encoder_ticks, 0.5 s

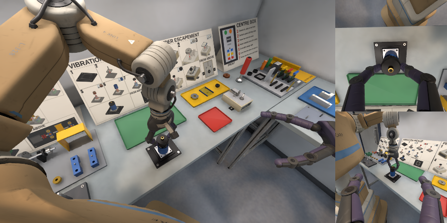R joints 59 50 -45 98 -64 44 141, 369 -129 261, -16 95 -26, 99 15 -5, 126, tips 0 -74 146, 0 74 147. L joints 109 20 -111 116 -69 9 153, 332 163 100, -1 0 -100, -85 53 0, 40, tips 0 28 146, 0 -28 146. Torso joints 530. Base. Camera 92 32 549, 62 28 -74, 41 -91 0
2723,2614,1537,3165,1322,2543,3651,126,0,-74,146,0,74,147,3286,2274,783,3370,1263,2148,3785,40,0,28,146,0,-28,146,530,0,0,2048

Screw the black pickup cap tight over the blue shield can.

2724,2613,1536,3163,1321,2543,3650,126,0,-74,146,0,74,147,3269,2262,768,3356,1272,2127,3698,25,0,2,136,0,9,130,530,0,0,2048
